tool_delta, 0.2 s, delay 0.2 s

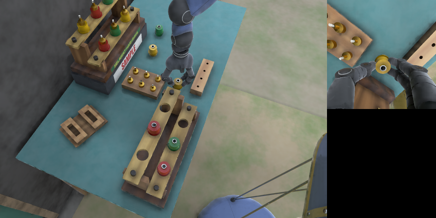R 78 868 648, 0 100 0, 98 0 22, 28, tips 0 -24 176, 15 27 178, -15 26 178. Base. Camera 944, 2 86 50, 100 -2 0

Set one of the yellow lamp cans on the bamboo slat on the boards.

R483489409500500494485t500522491i500481494m500481494 B500500500
